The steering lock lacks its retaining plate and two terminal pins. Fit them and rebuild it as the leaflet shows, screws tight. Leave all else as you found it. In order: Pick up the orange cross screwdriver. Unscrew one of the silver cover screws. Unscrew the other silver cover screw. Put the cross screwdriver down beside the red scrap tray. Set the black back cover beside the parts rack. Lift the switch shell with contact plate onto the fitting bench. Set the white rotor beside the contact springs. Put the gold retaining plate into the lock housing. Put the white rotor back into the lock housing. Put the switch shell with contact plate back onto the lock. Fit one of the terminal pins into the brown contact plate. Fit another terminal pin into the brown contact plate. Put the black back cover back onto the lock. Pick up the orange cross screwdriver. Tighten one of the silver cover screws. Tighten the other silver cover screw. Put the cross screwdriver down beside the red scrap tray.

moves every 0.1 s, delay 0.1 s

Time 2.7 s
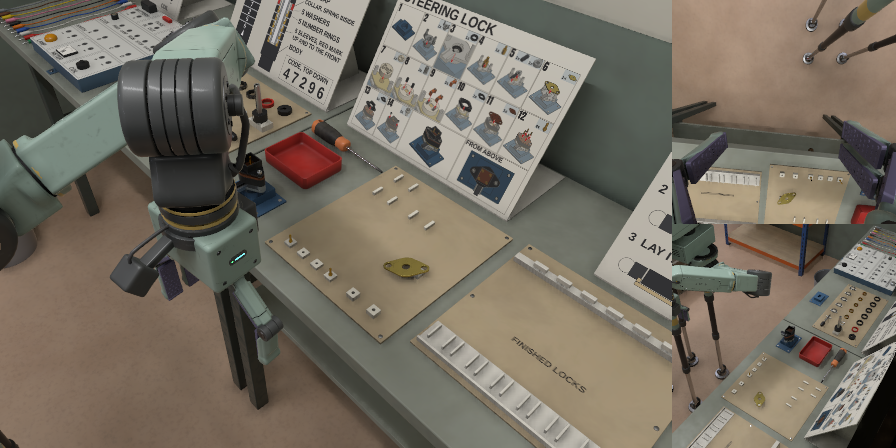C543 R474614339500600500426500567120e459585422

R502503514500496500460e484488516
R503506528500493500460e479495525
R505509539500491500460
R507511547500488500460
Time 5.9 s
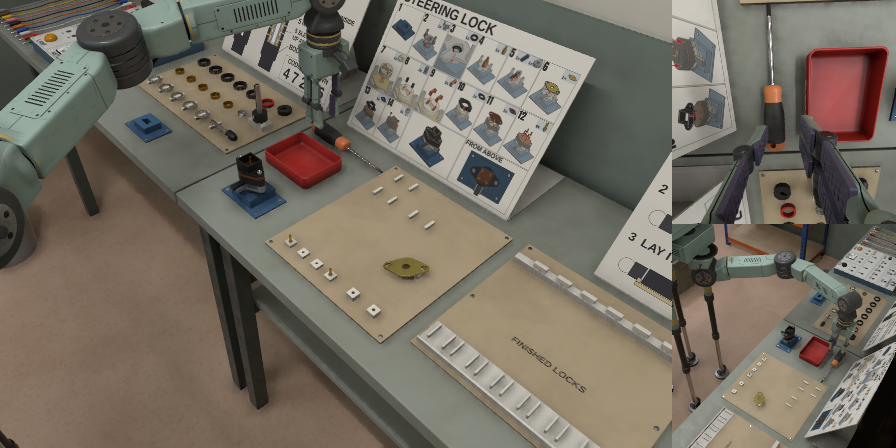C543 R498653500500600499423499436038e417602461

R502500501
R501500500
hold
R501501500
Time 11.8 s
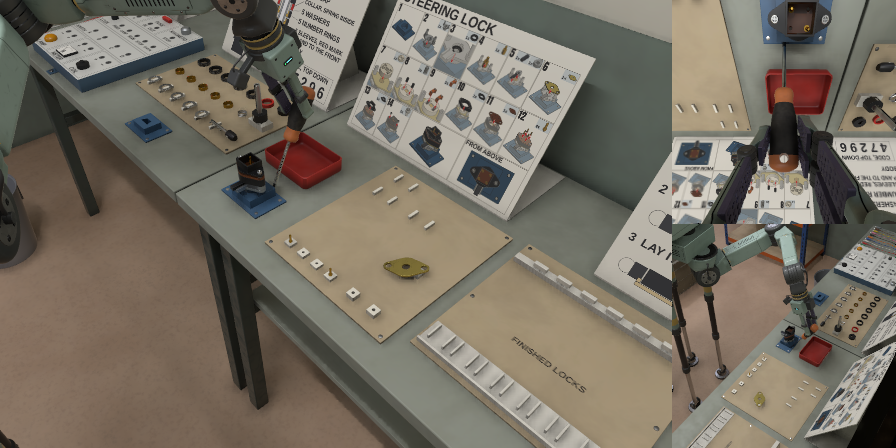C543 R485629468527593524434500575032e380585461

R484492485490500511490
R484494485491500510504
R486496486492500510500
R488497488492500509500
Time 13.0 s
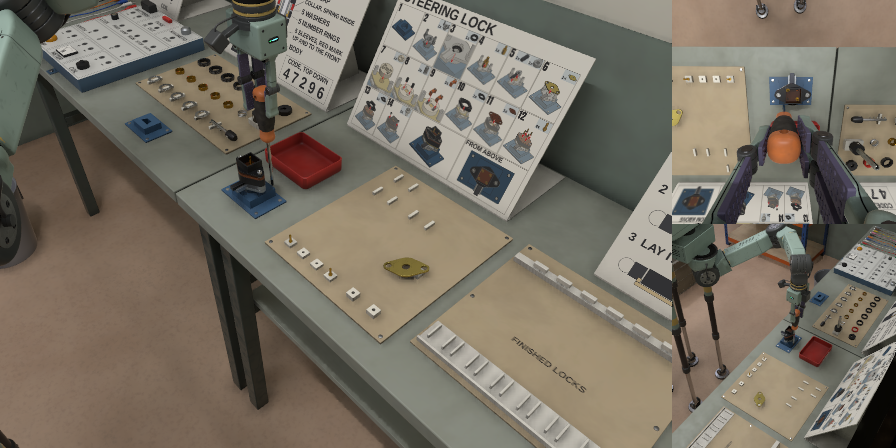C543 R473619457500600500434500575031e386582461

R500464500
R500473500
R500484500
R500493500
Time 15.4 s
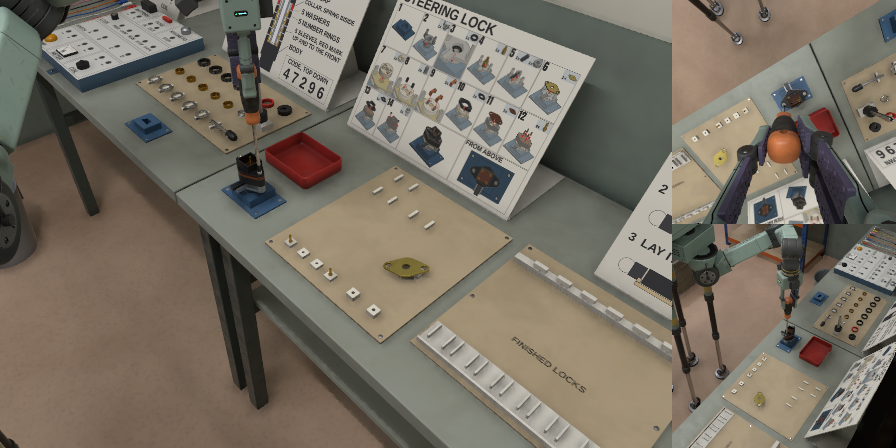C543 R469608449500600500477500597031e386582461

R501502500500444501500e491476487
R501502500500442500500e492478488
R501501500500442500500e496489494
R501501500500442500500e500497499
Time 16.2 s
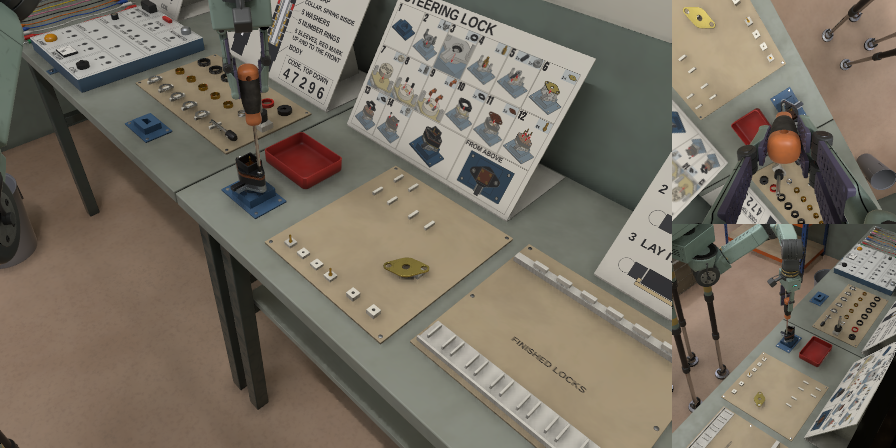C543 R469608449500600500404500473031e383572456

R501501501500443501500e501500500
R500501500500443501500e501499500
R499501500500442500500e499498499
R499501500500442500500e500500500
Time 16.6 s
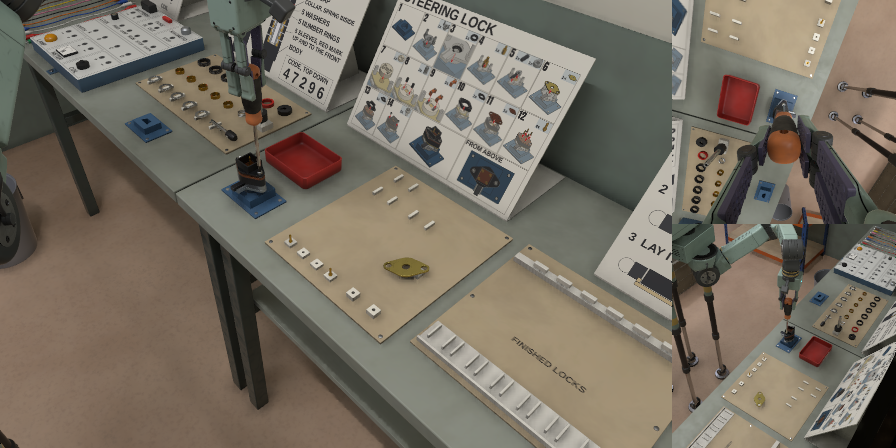C543 R470608449500600500458500409031e383573456

R500501501499442501500e502504502
R500501501499442501500e501498499
R500501500499441501500e501499499
R499501499500442501500e501502501
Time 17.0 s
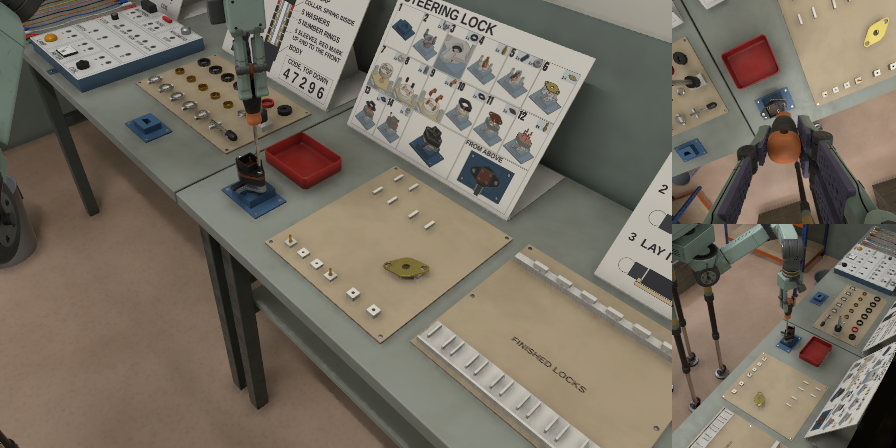C543 R470608450501600500541500409031e383573456

R500501500500442501500e501501500
R500501500499442500500e501501501
R500501500499443500500e500500500
R500501500499442500500e500498499
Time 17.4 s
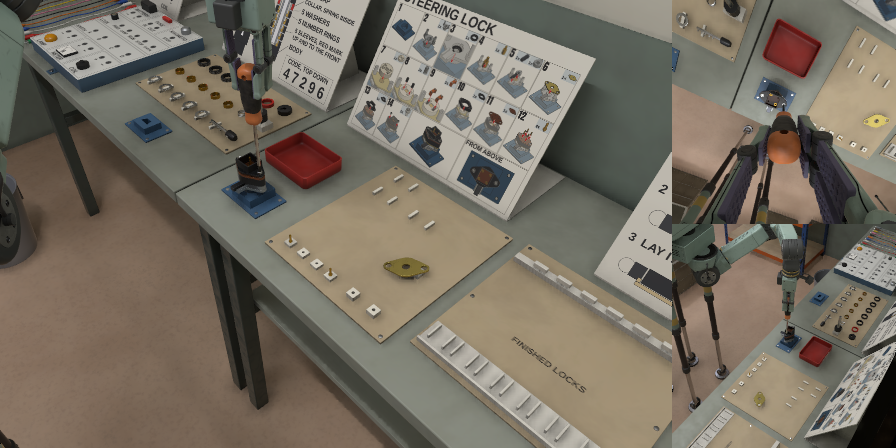C543 R469608450500600500596500472031e383573456

R500501500499442500500e501501501
R500501500500442500500e500499500
R500501500500443500500e500498499
R500501500499447500500
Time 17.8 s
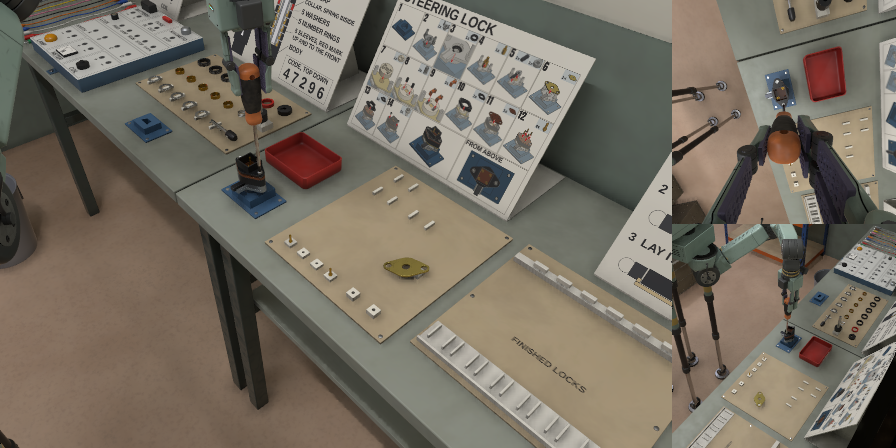C543 R469608450500600501583499555031e383572456

R500501500499465500500
hold
hold
hold
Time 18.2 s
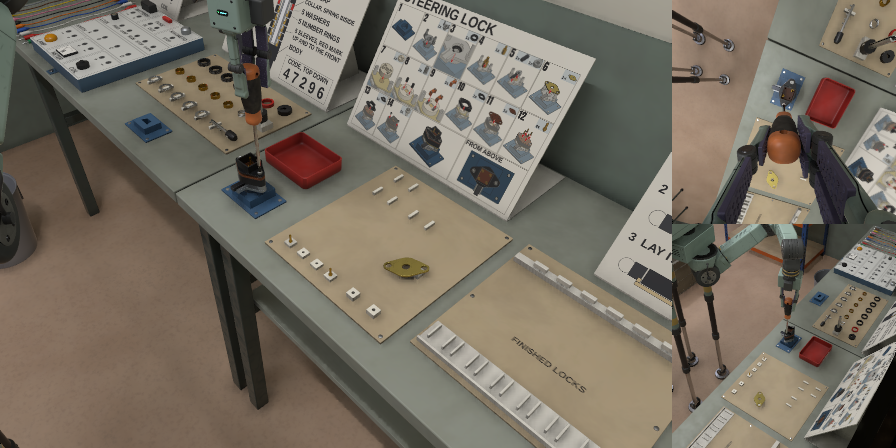C543 R469608450500600500545500589031e382569454

R500498500
R500496500500504500500
R501495500500524500500e506511507
R501497500500546500500e509521513
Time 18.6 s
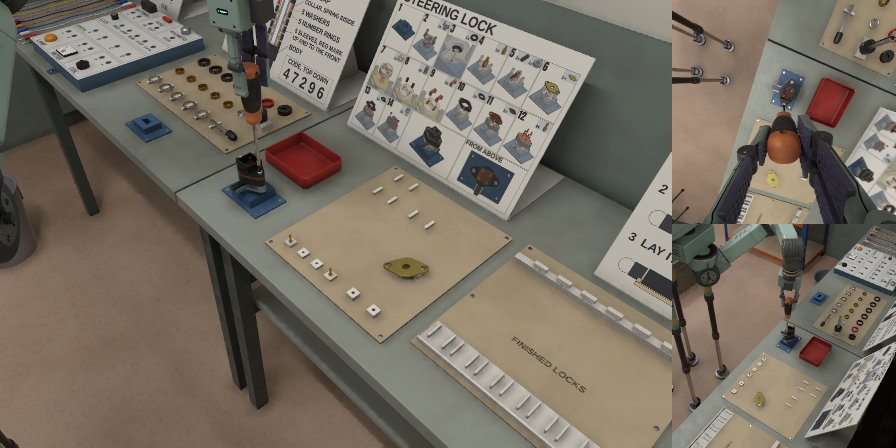C543 R469607450500600500547500588031e382569454

R500500500500557500500
R500500500500558500500
R500500500500559500500e508517508
R501500500500558500500e506509504
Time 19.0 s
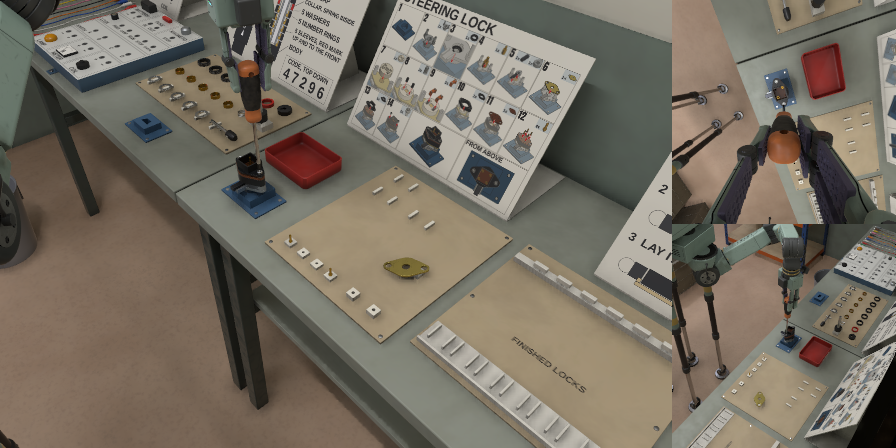C543 R469606450500600500595500531031e385578459

R500500500501558500500e502501501
R500500499501560500500e500499500
R500500499500558500500e499499499
R500500500500558500500e499499499
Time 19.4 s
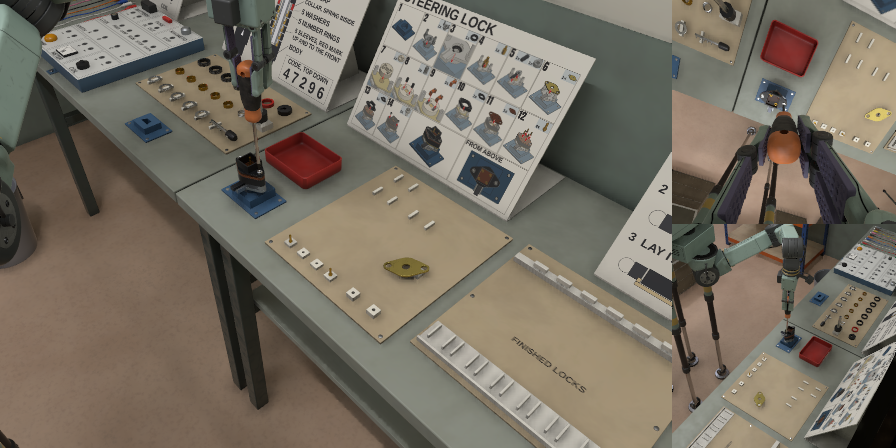C543 R469606450500600500584500446031e387580460

R500499500500559500500e501502501
R500499500500558500500e500500500
R500500500500558500500e500502501
R499500500500558500500e499500500
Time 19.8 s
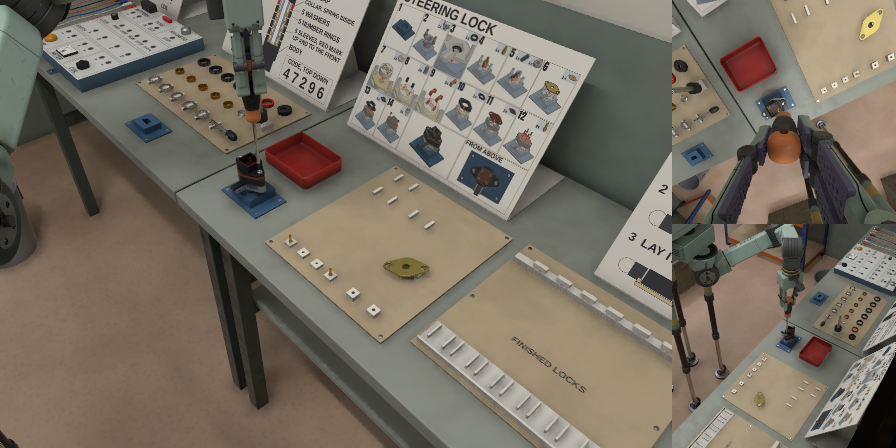C543 R469606449500600500513500401031e387580460

R500500500500558500500e498496498
R500500500500559500500e500500500
R500500500500559500500e500500500
R500500500500559500500e500502501
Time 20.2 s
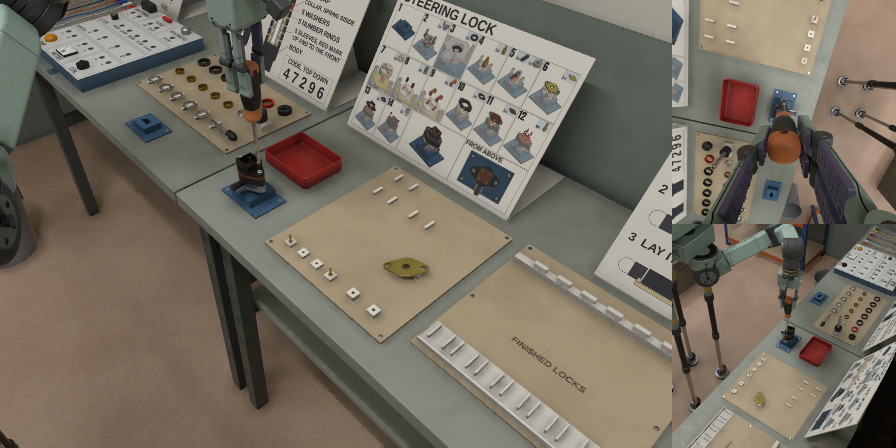C543 R469606449500600500433500426031e387580460

R499500500500559500500e500500500
R500500500500560500500e498497499
R500500500500560500500e500500500
R500499500500554500500e500499499
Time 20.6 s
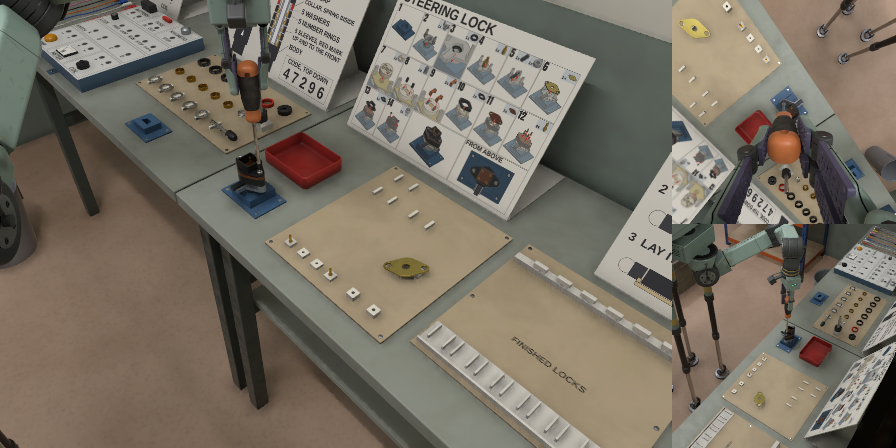C543 R469607450500600500400500504031e386580460

R500500500500534500500
R500499500501513500500
hold
R500500500500500500500
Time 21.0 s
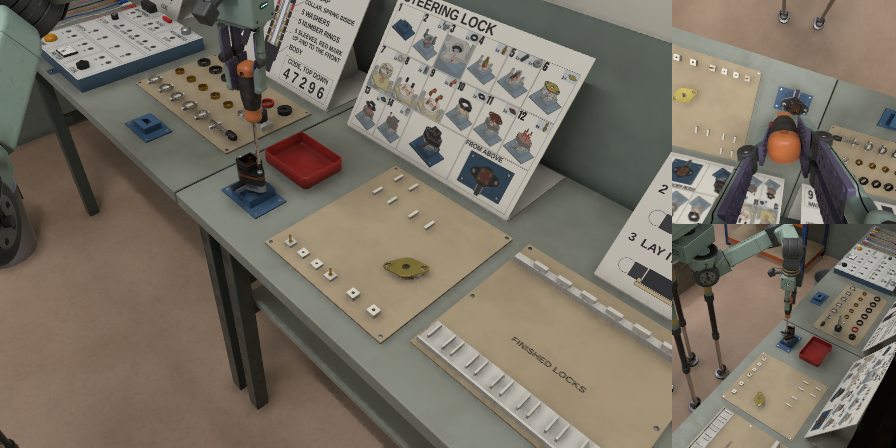C543 R469606450500600500416500554031e387580460

hold
hold
hold
R499502500
R499505500500496500500
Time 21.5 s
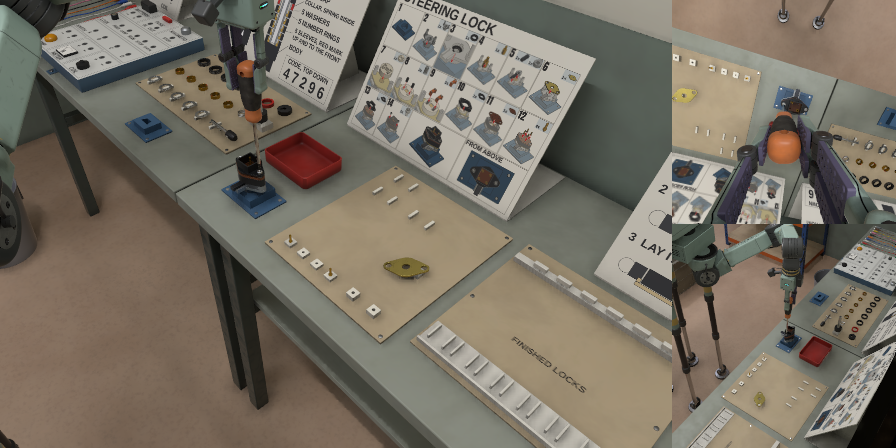C543 R469607450500600500416500554031e387581460

R500504500500476500500e494489495
R501501500500454500500
R501501500500443500500
R500501500500441500500e495488493
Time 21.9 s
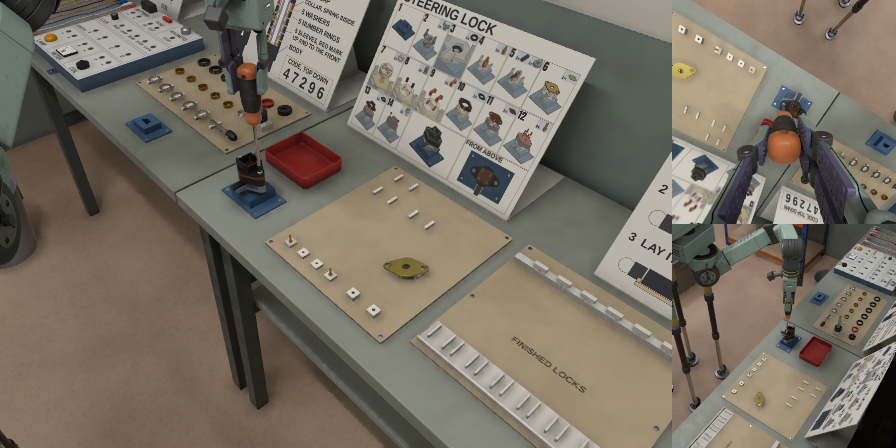C543 R469608449500600500403500522031e384576458

R500501500500441500500e498497498
R500501500500441500500e499498499
R501501500500442500500e500499500
R501501500500441500500e500499500
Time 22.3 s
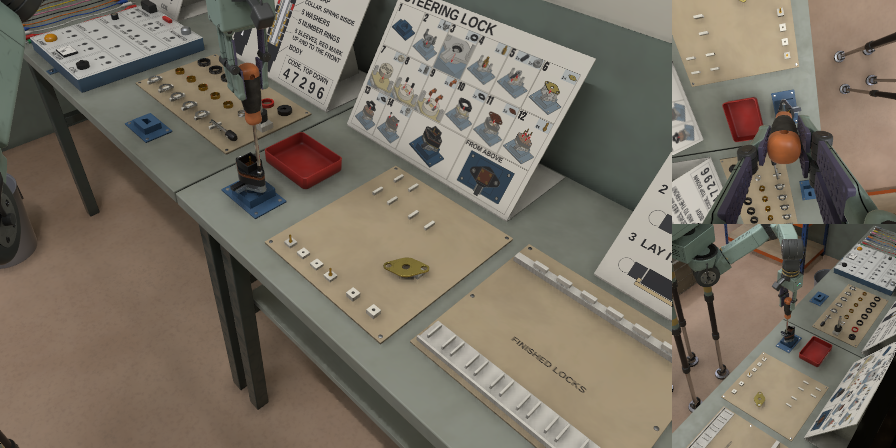C543 R469608449500600500421500439031e383573456

R501501500500441500500e500500500
R500501500500441500500e500503501
R500501500500443500500e500504502
R500501500500441500500e499499500
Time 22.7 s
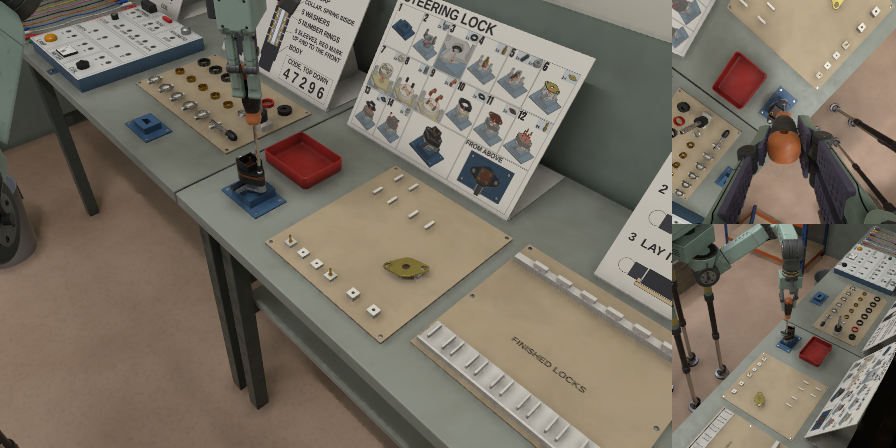C543 R470608449500600500496500400031e383573456

R500501500500440500500e500499500
R500501500500440500500e499499499
R500501501500441500500e500500499
R500501501500442500500e501503502
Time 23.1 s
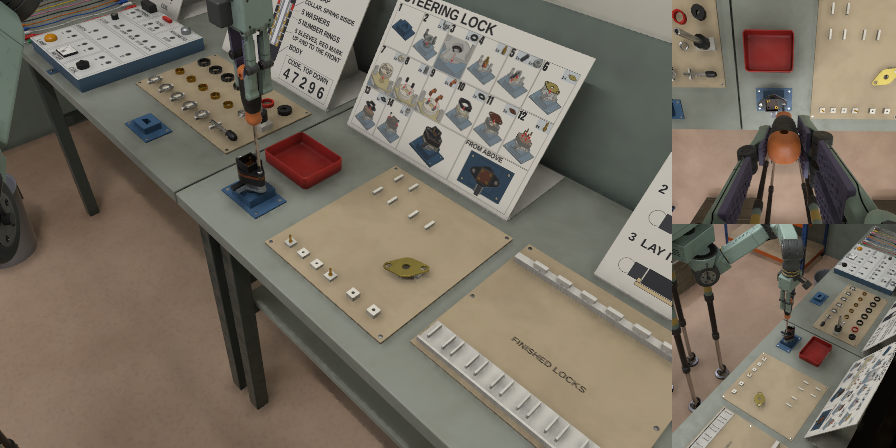C543 R470608449500600500575500434031e383572456

R500501500500442500500e501503502
R500501500500441500500e500498499
R500501500500441500500e499499499
R500501500500440500500e498495497
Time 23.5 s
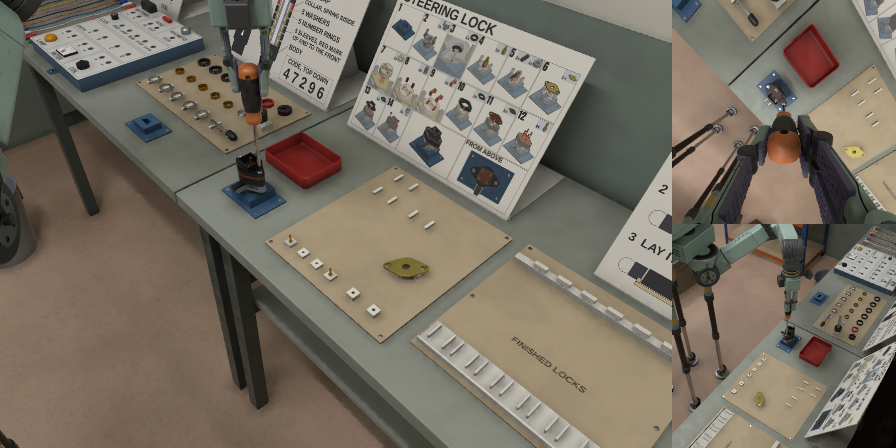C543 R470608450500600500599500514031e383572456

R500501500500441500500e498496498
R499501500500446500500e498495497
R500498501500466500500
R500496501500491500500
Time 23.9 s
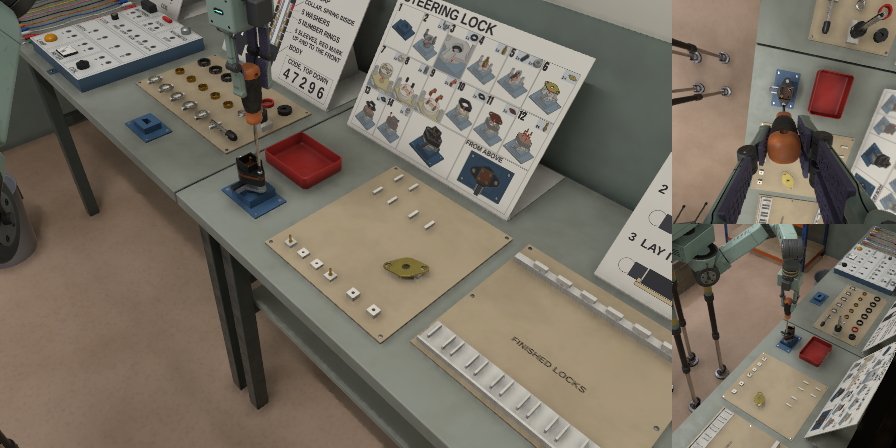C543 R469608450500600500554500584031e382571455

R500496500500523500500
R500497500500546500500
R501499500500557500500
R501500500500559500500
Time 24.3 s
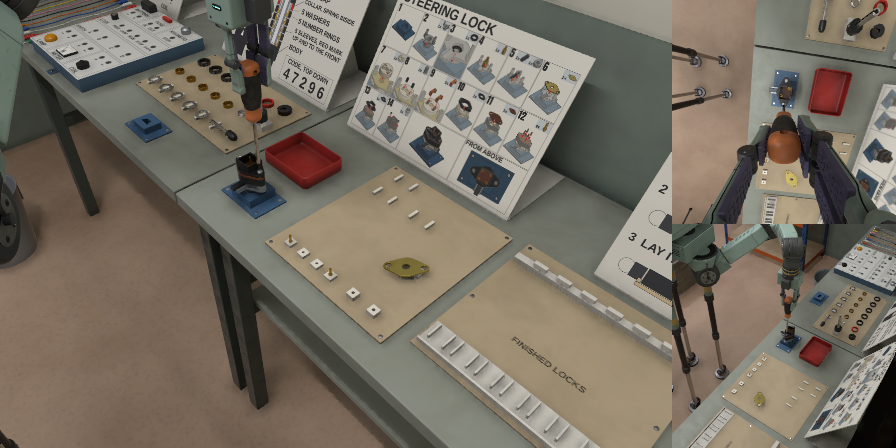C543 R469606450500600500573500569031e383573456

R500500499500558500500
R500500499500559500500e504507503
R500500500500559500500e502502501
R500499500501558500500e501499500
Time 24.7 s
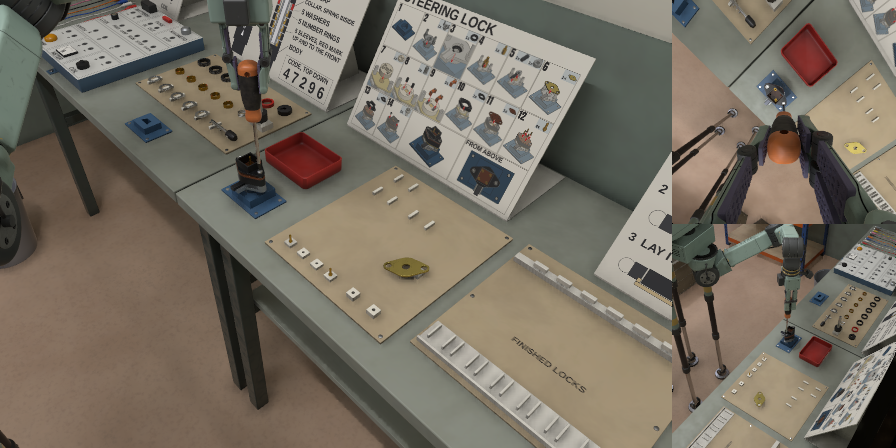C543 R470606450500600500599500488031e387580460

R501500500500558500500e501500500
R500500499500559500500e501501500
R500500499500558500500e499500500
R500500500500558500500e499499500
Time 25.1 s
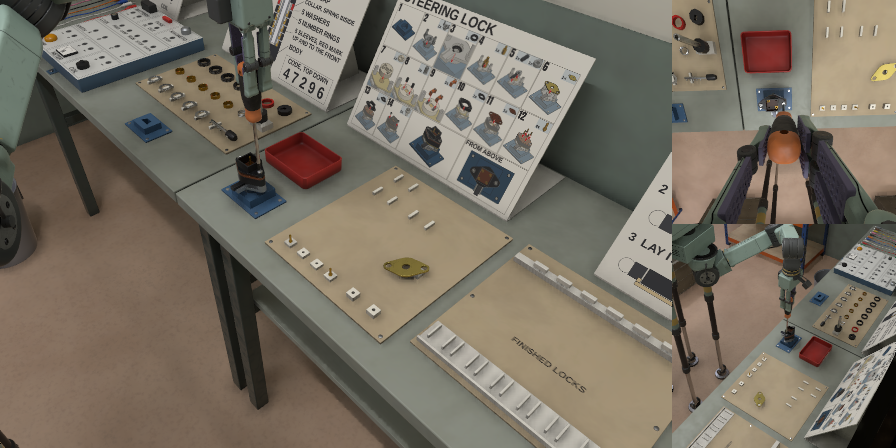C543 R470606449500600500555500416031e387581460

R500500500500558500500e499499500
R500500500500558500500e499499499
R499500500500558500500e500502501
R499499500500559500500e499500500
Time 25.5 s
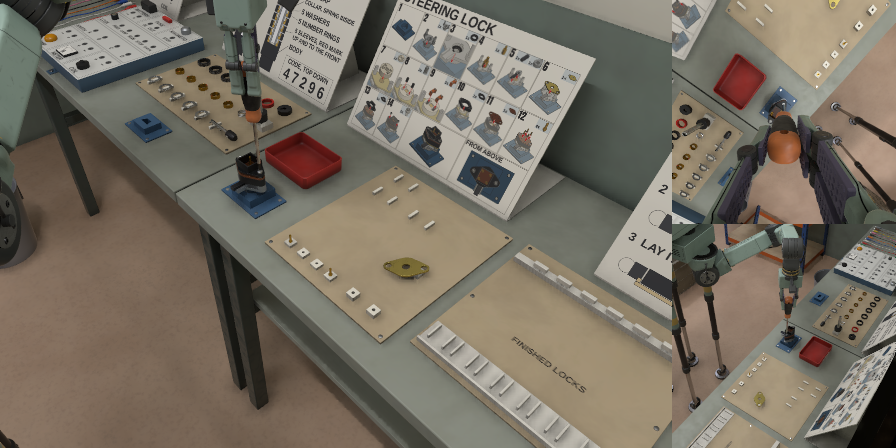C543 R470606449500600500472500404031e387580460

R500499500500559500500e499498499
R500500500500558500500e500500500
R500500500500558500500e499500500
R499500500500558500500e501503501
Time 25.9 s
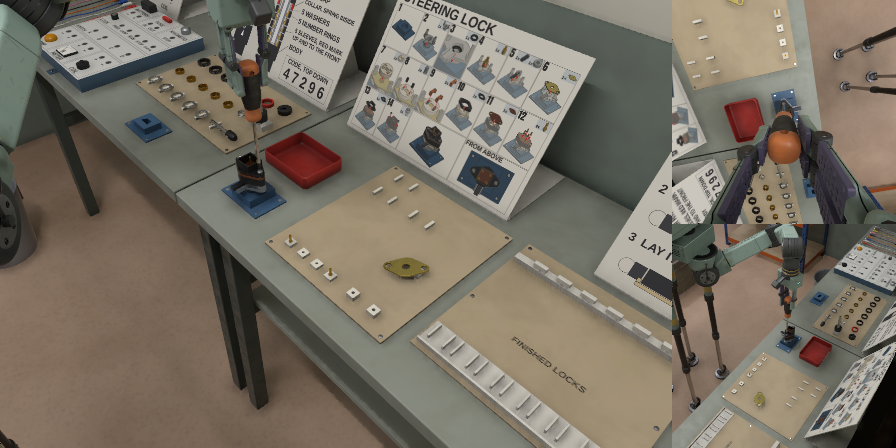C543 R469606449500600500408500461031e387580460

R499500500500558500500e500500500
R500500500500555500500e499498499
R500500500500534500500
R500500500500512500500
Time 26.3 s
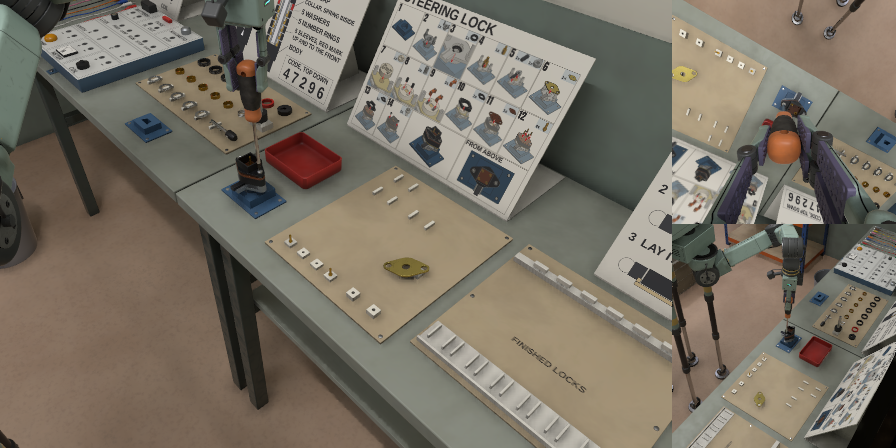C543 R469606449500600500410500544031e387580460

hold
hold
R500499501
R500500501
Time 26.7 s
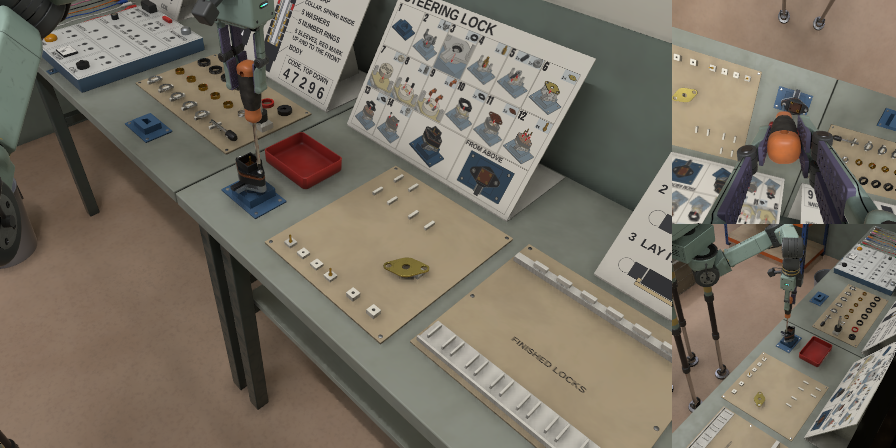C543 R469606449500600500415500553031e387581460

R500503500
R500505500500496500500
R500504500500476500500e494489495
R500501499500454500500e491479490
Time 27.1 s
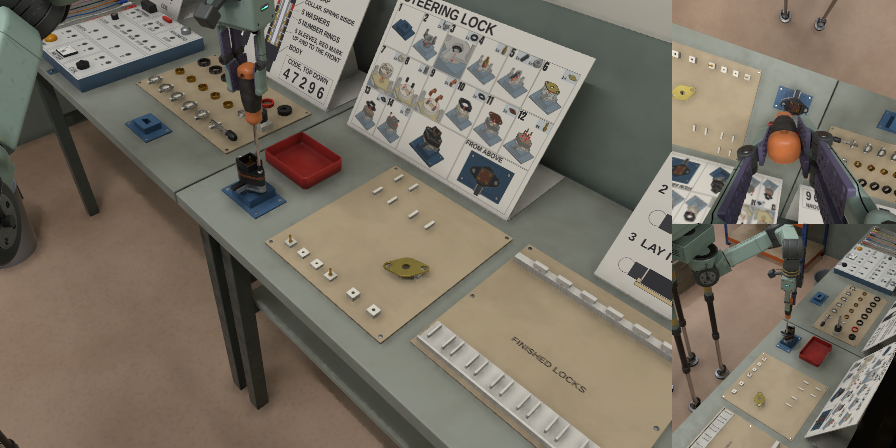C543 R469608450500600500412500547031e387581460

R500501499500444500500
R500501500500441500500e494484491
R500501501500442500500e497492495
R501501500500442500500e500499500
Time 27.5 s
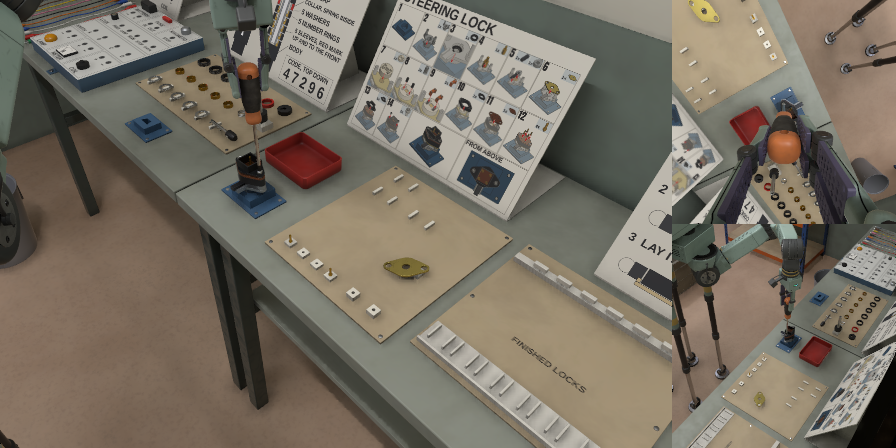C543 R469607449500600500406500467031e383573456

R501501500500441500500e502503502
R501501500500442500500e501502501
R501501500500440500500e500501500
R500501500500441500500e500500500
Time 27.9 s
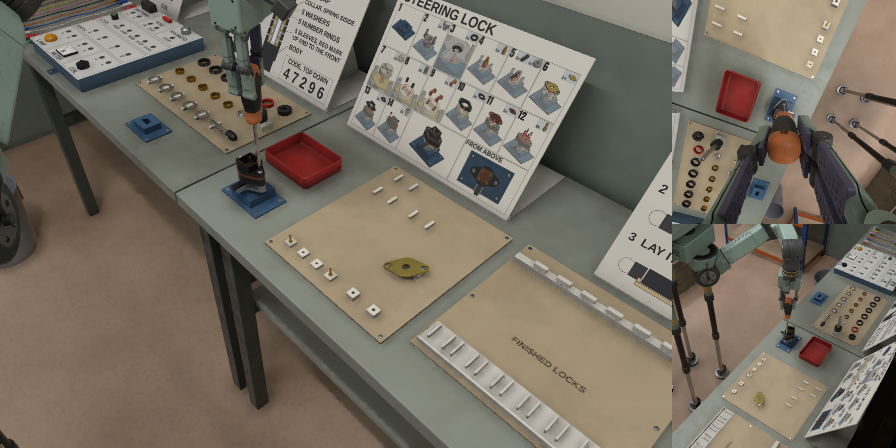C543 R470607449500600500464500407031e383573456

R500501500500441500500e499499499
R500501501500441500500e499500500
R500501501500441500500e501503502
R501501500500441500500e500503502
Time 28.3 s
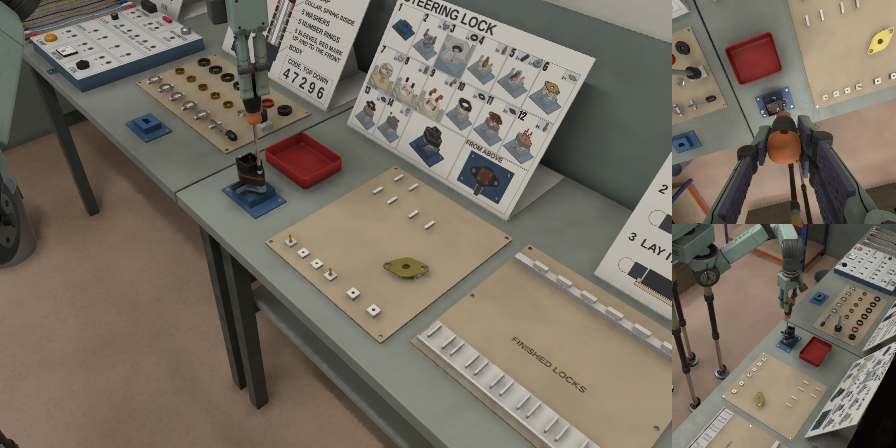C543 R470607450500600500549500413031e383572456

R501501500500442500500e500500500
R500501500500441500500e499500500
R500501501500441500500e498499499
R500501501500442500500e499501500
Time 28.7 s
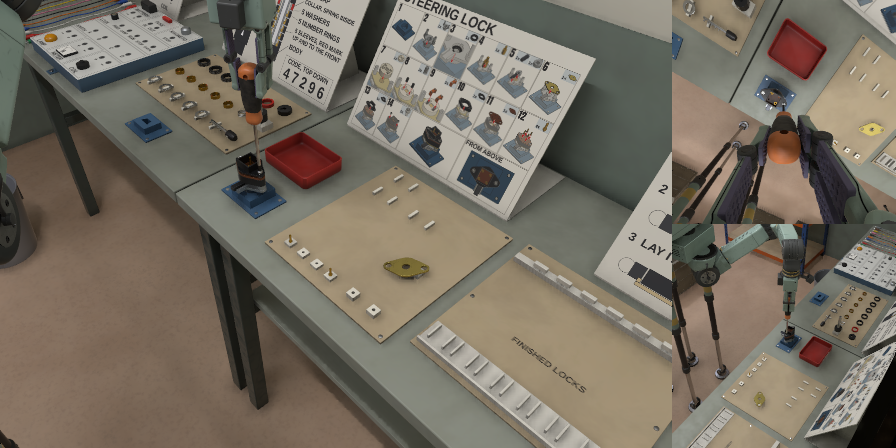C543 R470607450500600500598500482031e384572456

R500501501500441500500e500504502
R500501500500441500500e498498499
R500501500500441500500e496492496
R499501500500445500500e497494496
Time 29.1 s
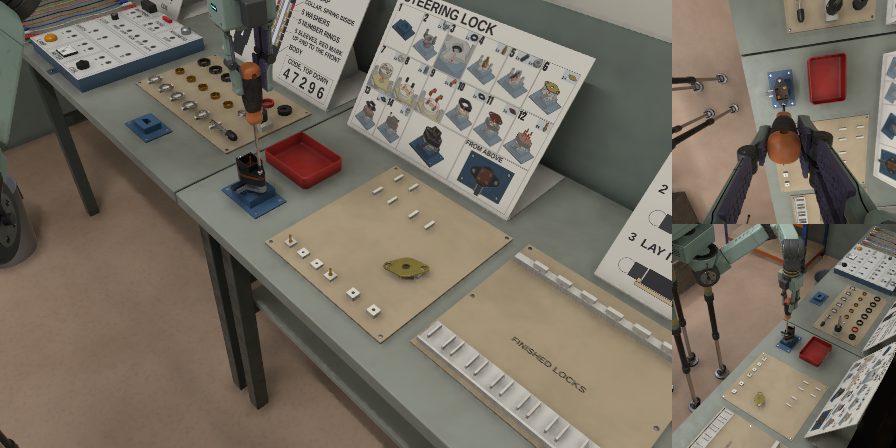C543 R470607450500600500577500563031e383572456

R500498500500465500500
R500496501500491500500
R500495500500522500500
R500497500500546500500e508520512
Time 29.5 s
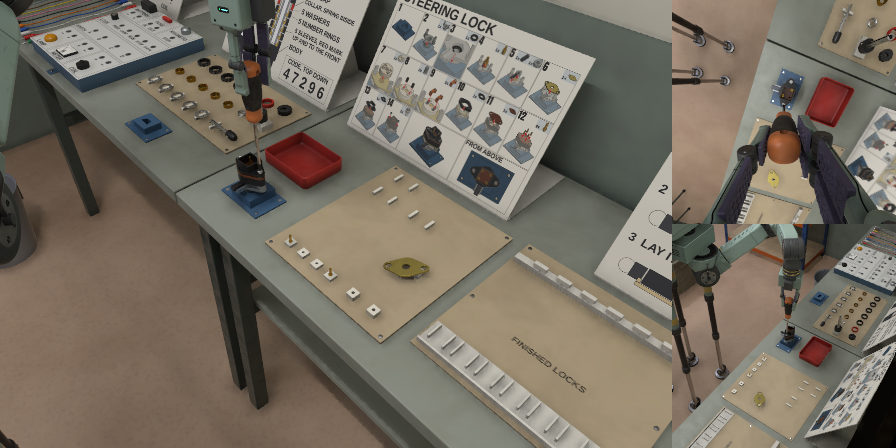C543 R470606450500600500550500587031e383570454

R501499500500557500500e508520512
R501501500500558500500
R500500499500558500500
R501500499500558500500e505509504
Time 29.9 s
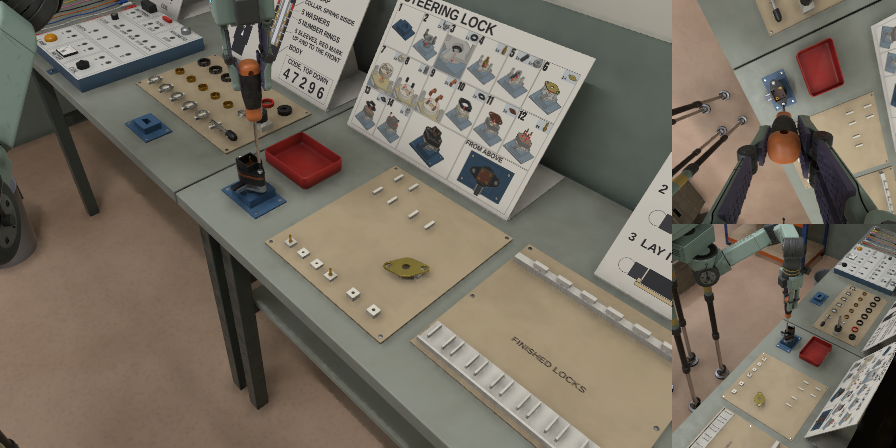C543 R470606450500600500598500521031e386578459

R501500500500558500500e502503501
R500499499500558500500e500500500
R500500499500558500500e498495498
R500500500501559500500e500500500
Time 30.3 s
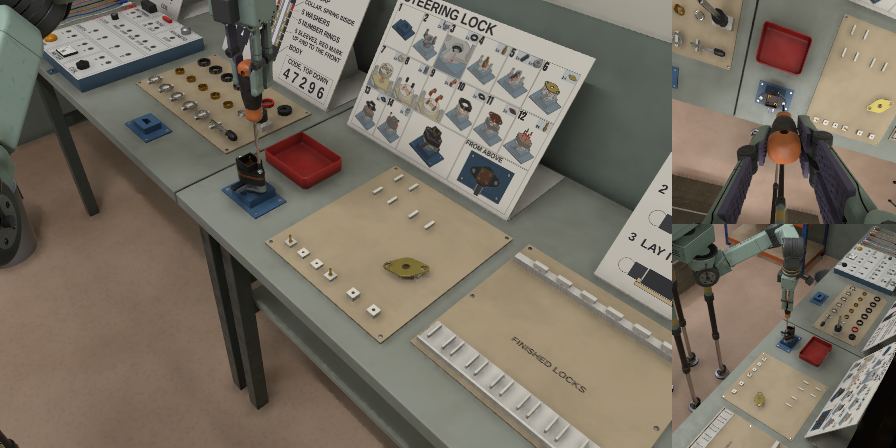C543 R470606450500600500579500438031e387581460

R500500500500558499500e499501500
R500500500500559500500e500502501
R499499500500559500500e500501501
R500499499500559500500e499500500
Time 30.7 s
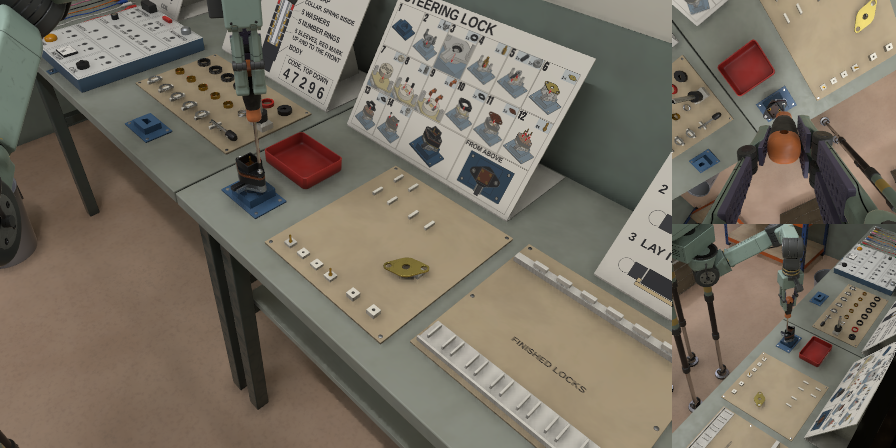C543 R470606450500600500503500400031e387580460

R499500500500558500500e500500500
R499500500500559500500e499498499
R500500500500559500500e499498499
R500500500500559500500e501501500
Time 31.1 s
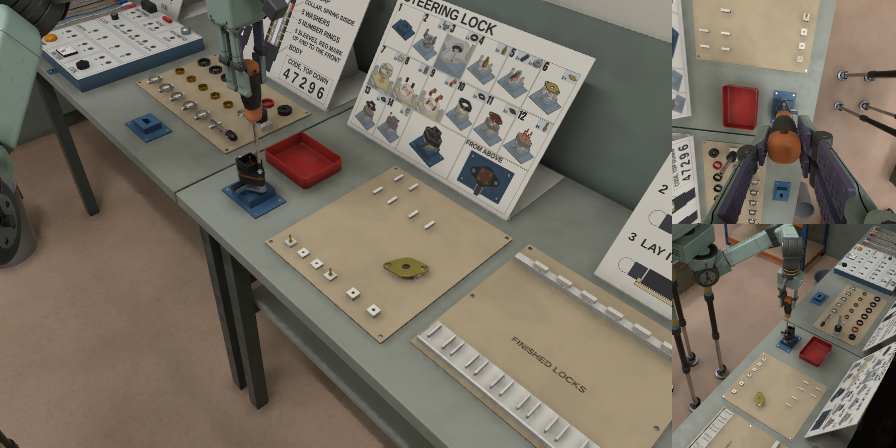C543 R469606449500600500426500433031e387580460

R500500500500559500500e500500500
R499500501500558500500e499499500
R499500501500557500500e499499500
R500500500500555500500e500501500
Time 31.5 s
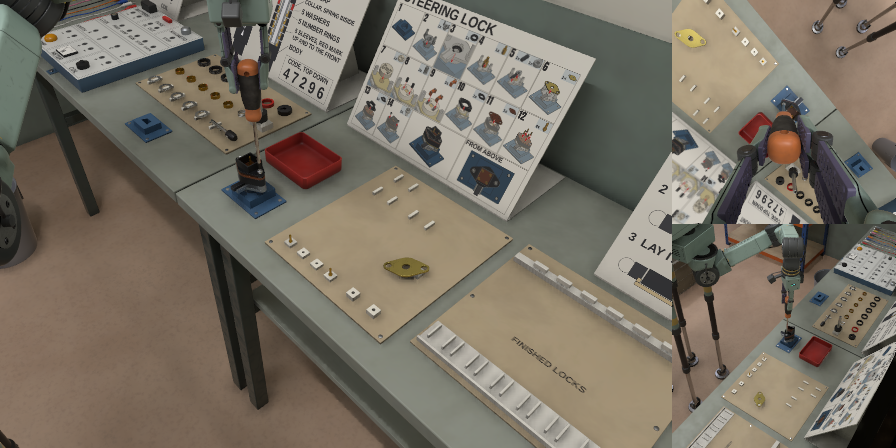C543 R469606450500600500401500513031e387580460

R500500500500535500500
R500499500500513500500
hold
hold
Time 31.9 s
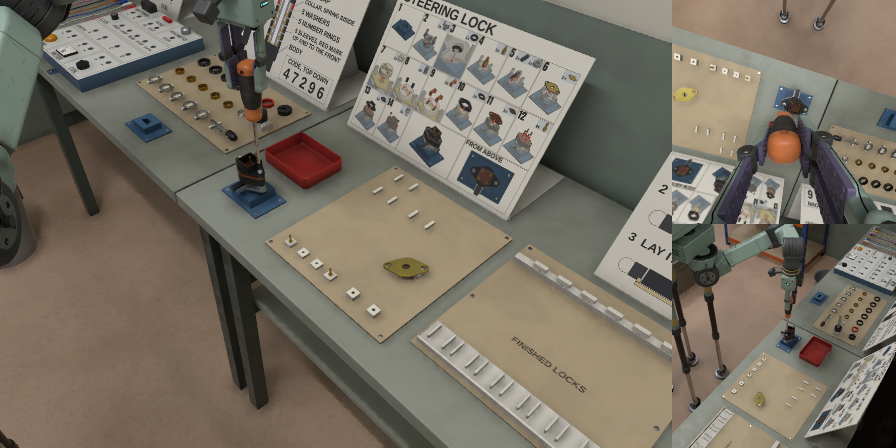C543 R469606450500600500415500553031e387581460

hold
R500500500
R500503500
R500505500500496500500
R500504500500476500500e493489495
R500501499500454500500
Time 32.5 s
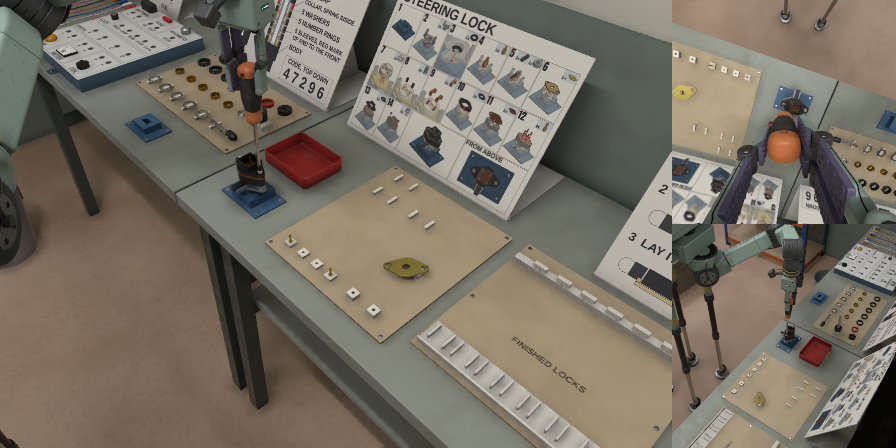C543 R469607450500600500412500547031e387581460

R500501500500444500500
R500501500500442500500e494485492
R500501500500441500500e497493496
R501501500500441500500e500500500
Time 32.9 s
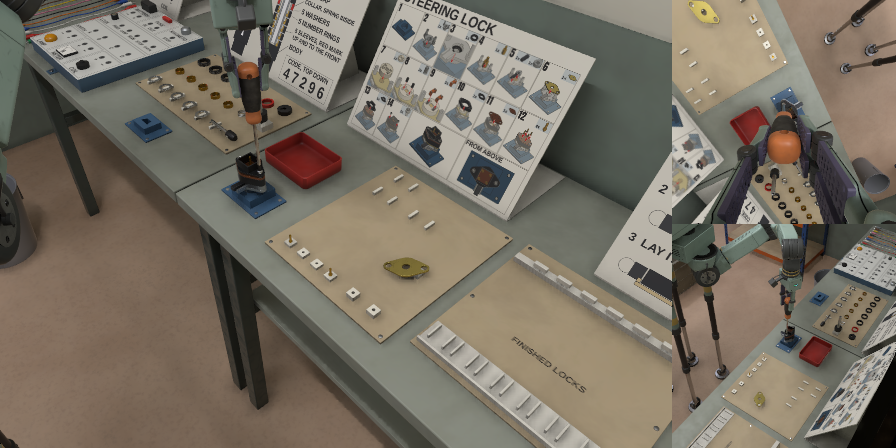C543 R469607449500600500406500467031e383573456

R501501500500442500500e500500500
R501501500500442500500e499498499
R500501500500442500500e500501500
R500501500500442500500e501503502
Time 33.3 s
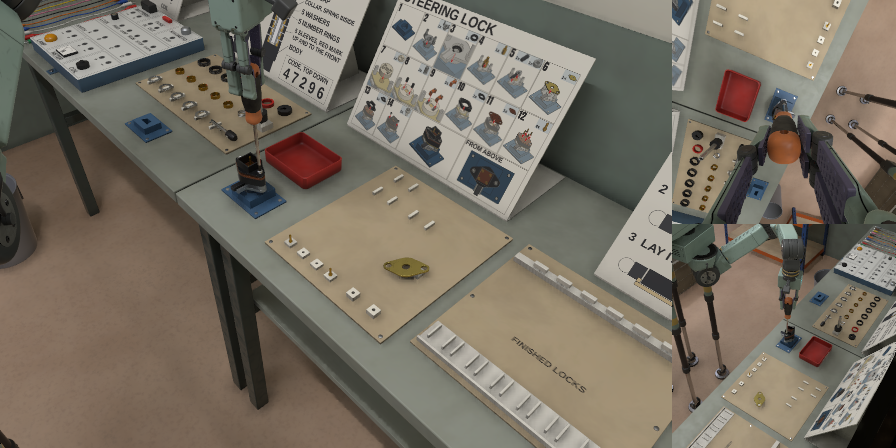C543 R470607449500600500465500406031e383572456

R500501500500442500500e500501501
R501501500500441500500e500501501
R500501500500440500500e500500500
R500501501500440500500e499499499
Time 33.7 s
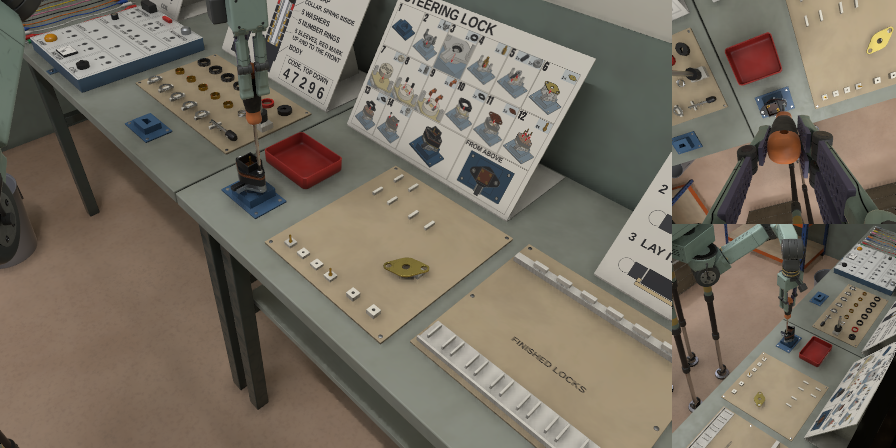C543 R470607449500600500549500413031e383572456

R500501501500441500500e500501500
R500501501500441500500e501503502
R500501500500442500500e500500500
R500501500500442500500e500501500
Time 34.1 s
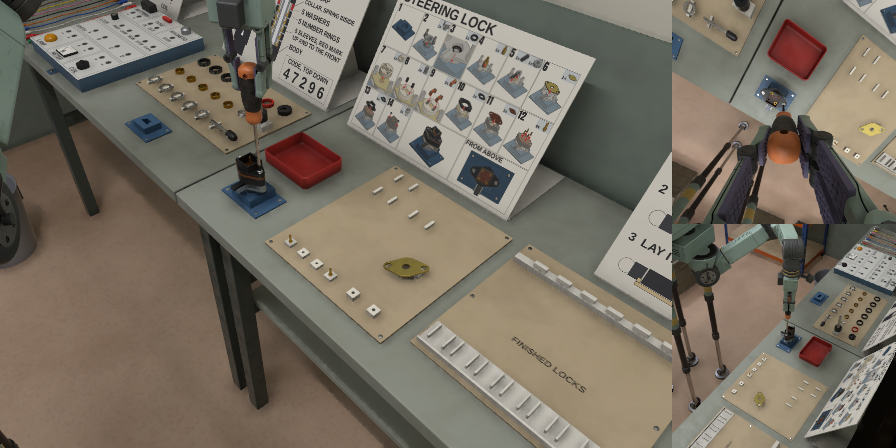C543 R470607450500600500598500482031e384573456

R500501500500441500500e499500500
R500501501500441500500e499497499
R500501501500441500500e496491494
R500501500500445500500e497495496
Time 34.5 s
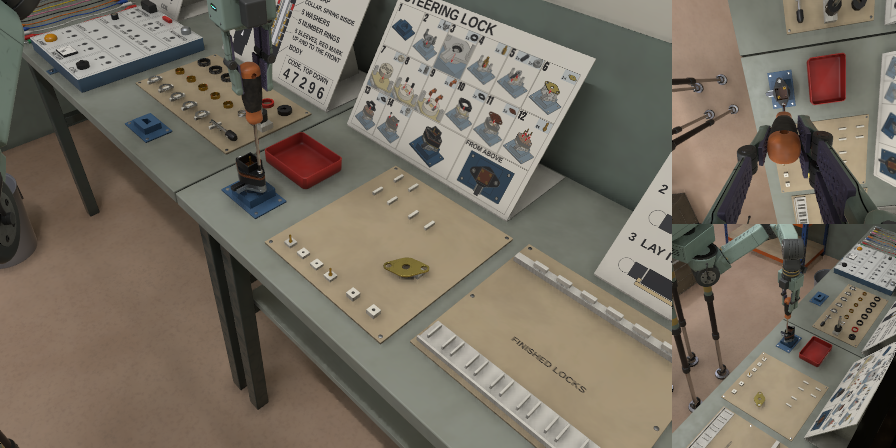C543 R470607450500600500577500564031e383572456

R500498500500465500500
R500496500500492500500
R500495500500522500500e504511507
R500497500500546500500
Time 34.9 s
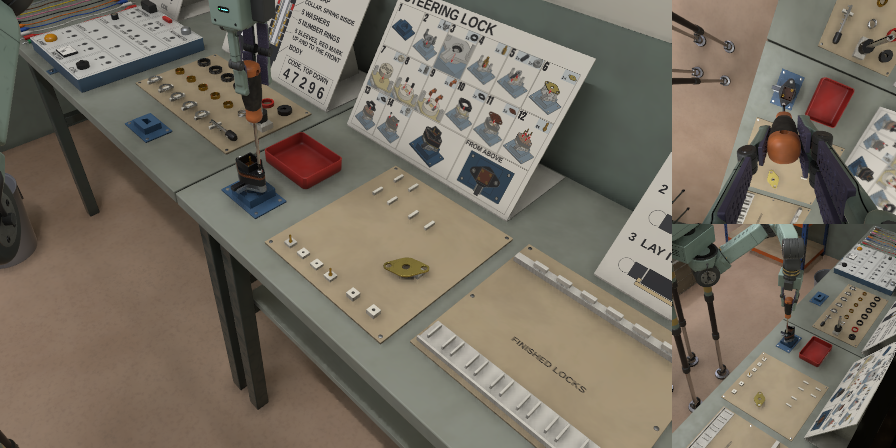C543 R470606450500600500550500586031e383570454

R501500501500556500500e507518510
R501500500500559500500
R500499499500559500500
R500500499500560500500e505510505
